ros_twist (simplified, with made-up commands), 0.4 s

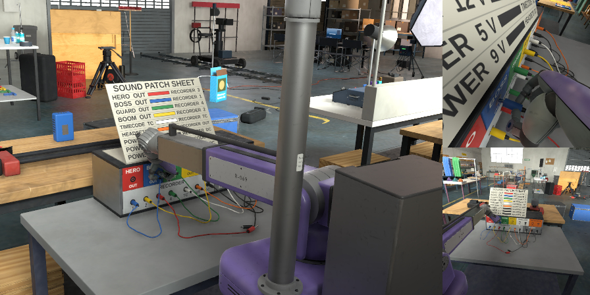R 844 32 130, 41 17 -90, 12 -98 -13, 0, tips 17 36 104, 19 59 104, 7 32 69, -8 29 64, -17 31 56. Base. Camera -695 729 751, 81 -51 -28, -52 -85 4

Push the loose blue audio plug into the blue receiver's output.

twist: {linear: {x: 0.021, y: 0.002, z: 0.002}, angular: {x: 0.00, y: 0.00, z: 0.00}}
gripper: {position: 0.000}
thumb: {thumb_x: 0.000, thumb_y: 0.000, thumb_z: 0.000}
index: {index_x: 0.000, index_y: 0.000, index_z: 0.000}
middle: {middle_x: 0.000, middle_y: 0.000, middle_z: 0.000}
ring: {ring_x: 0.000, ring_y: 0.000, ring_z: 0.000}
little: {little_x: 0.000, little_y: 0.000, little_z: 0.000}
cmd_vel: {linear: {x: 0.000, y: 0.000}, angular: {z: 0.000}}
